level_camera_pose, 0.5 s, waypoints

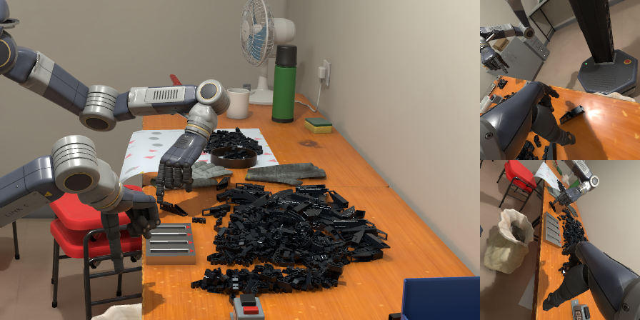R -159 533 1236, 25 97 6, 29 -14 95, 72, tips 15 -12 123, 16 105 124, 6 43 74, -9 40 67, -21 39 59. L -124 578 1673, 0 100 0, 58 0 82, 59, tips 15 4 124, 15 -97 126, 6 -44 74, -10 -40 66, -21 -39 60. Base. Camera 1377, 1 28 96, 100 -4 0
R460633559525597506529486595072t500500500i500500500m500500500r500500500l500500500 L469645668500600500558500582059t500500500i500500500m500500500r500500500l500500500 B500500500

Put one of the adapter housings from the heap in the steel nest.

L469646669500600499559501580033t500480500i500517500m500500499
